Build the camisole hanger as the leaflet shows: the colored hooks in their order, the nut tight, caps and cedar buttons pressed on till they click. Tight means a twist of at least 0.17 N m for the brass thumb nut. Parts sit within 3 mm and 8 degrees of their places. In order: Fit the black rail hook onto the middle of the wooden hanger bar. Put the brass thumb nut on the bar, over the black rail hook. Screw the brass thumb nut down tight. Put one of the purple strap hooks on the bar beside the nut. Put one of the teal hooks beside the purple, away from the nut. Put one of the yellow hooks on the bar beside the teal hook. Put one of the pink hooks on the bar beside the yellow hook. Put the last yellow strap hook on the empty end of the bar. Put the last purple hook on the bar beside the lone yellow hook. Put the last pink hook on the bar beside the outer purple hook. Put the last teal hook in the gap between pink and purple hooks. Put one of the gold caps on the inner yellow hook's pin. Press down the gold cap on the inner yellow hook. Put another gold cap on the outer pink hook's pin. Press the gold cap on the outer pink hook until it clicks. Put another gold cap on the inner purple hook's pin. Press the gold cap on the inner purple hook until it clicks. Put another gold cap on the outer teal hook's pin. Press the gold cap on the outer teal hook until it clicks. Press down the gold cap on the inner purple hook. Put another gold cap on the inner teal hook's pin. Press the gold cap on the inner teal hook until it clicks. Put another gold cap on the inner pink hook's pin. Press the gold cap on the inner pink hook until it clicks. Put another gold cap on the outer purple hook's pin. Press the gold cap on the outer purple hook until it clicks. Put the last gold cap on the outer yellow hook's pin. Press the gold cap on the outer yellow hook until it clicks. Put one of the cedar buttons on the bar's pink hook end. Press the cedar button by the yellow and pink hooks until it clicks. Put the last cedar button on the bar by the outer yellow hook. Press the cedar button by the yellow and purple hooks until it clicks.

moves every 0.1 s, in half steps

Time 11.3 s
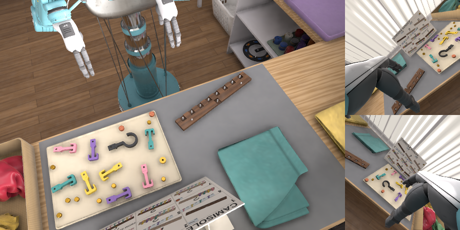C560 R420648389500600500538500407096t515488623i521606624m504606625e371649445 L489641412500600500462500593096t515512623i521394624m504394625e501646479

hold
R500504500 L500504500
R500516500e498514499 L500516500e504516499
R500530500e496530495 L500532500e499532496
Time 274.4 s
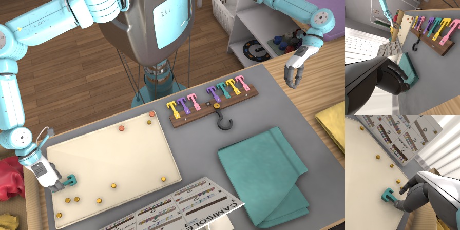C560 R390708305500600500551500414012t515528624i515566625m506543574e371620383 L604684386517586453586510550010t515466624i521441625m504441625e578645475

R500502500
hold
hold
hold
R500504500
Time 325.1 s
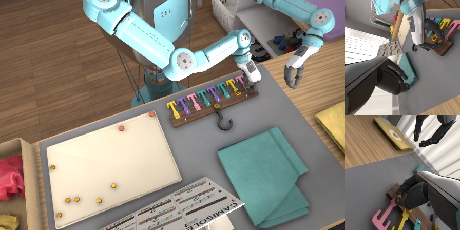C560 R572713405500600500554500416007t516536624i524557625m507557625e498653385 L604684386517586453586510550010t515466624i521441625m504441625e578646475

Rt500505499i499497499m500497499
Rt500499500i500501500m500501500
Rt500499500i500501500m500502500
Rt500499500i500502500m500502500
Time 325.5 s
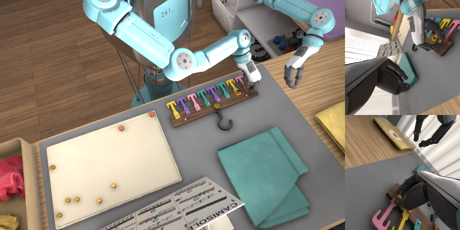C560 R572713405500600500554500416011t515533625i525558626m507559625e498653385 L604684386517586453586510550010t515466624i521441625m504441625e578646475

Rt500498500i500502500m500502500
Rt500498500i500503500m500503500
hold
Ri500502500m500501500
hold
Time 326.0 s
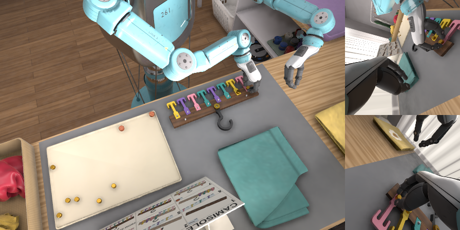C560 R572713405500600500554500416016t515531625i524561626m507562625e498653385 L604684386517586453586510550010t515466624i521441625m504441625e578646475

Ri499501500
R500494500
R500488500
R501484502
R501486502
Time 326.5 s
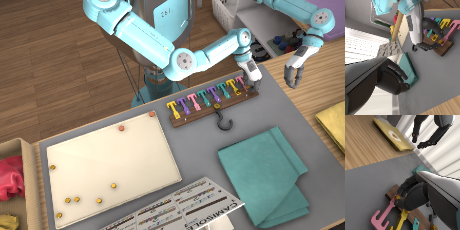C560 R572711405500600500553500415016t515531625i524562626m507562625e498652385 L604684386517586453586510550010t515466624i521441625m504441625e578646475

R501492502
hold
hold
Rt500506500i500495500m499495500
hold
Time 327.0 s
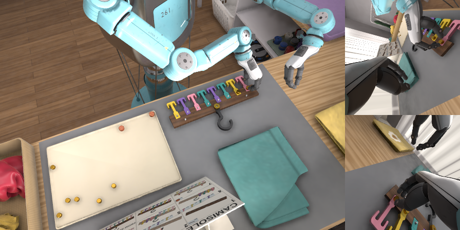C560 R572710405500600500554500416014t515532625i524562626m507561625e498652385 L604684386517586453586510550010t515466624i521441625m504441625e578646475

Rt500506500i500494500m500495500
Rt500505500i500494500m500495500
Rt500505500i500494500m500495500
Rt500505500i500494500m500495500
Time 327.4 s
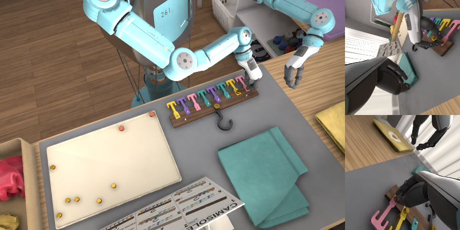C560 R572710405500600500554500416000t515539625i524554626m506554625e498652385 L604684386517586453586510550010t515466624i521441625m504441625e578646475

Rt500504499i500497499m500498500
Rt501509497i499494498m500496498
Rt501514495i498492497m499494497
Rt502519493i498492497m499491496
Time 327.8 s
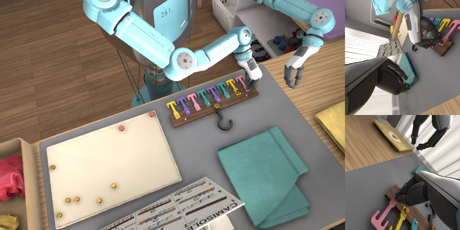C560 R572710405500600500554500416000t514543624i523548625m506550624e498652385 L604684386517586453586510550010t515466624i521441625m504441625e578646475

Rt502518493m499493497
Rt502514495i499495498m500495498
Rt502511496i499497498m500496498
Rt502509497i499498499m500497498
Rt501507498i499499499m500497499
Rt501509497i499498499
Rt502511496m500496498
Rt502509497m500497498
Ri499499499
Rt501510497i499498499
Rt502511496m499496498
Rt502512496i499497499m499495498
hold
Rt502512496i499497498
Rt502510496m500496498
Rt502510497i499497499
hold
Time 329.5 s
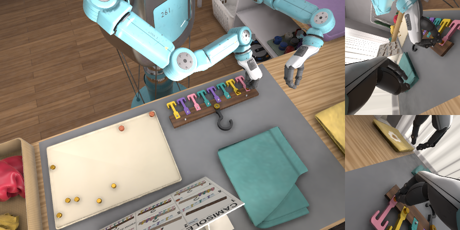C560 R572710405500600500554500416000t514543624i523548625m506550625e498652385 L604684386517586453586510550010t515466624i521441625m504441625e578646475

hold
Rt501508497i500498498m499497498
Rm499497499
hold
